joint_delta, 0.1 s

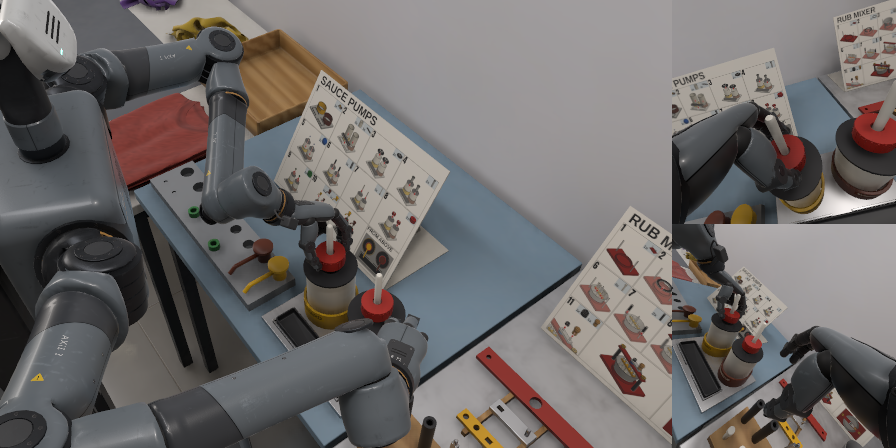R joints 81 128 -90 126 151 -42 -57, 431 -355 1143, 12 24 -96, 68 68 26, 73, tips 16 2 123, 28 91 125, 6 91 124, -13 40 66. L joints 71 41 -91 132 27 -93 144, 450 -52 1041, 16 -34 -93, -90 -43 0, 49, tips 17 -12 123, 26 -77 124, 6 -77 124, -13 -41 64. Torso joints 757. Base. Camera 195 -784 1967, 23 63 -74, 94 -35 0

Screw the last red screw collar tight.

R500500500500500500500499t500500500i501500500m500500500r500500500 L501526495508486549458485t501484498i499509499m500509498r500500498 B500500500
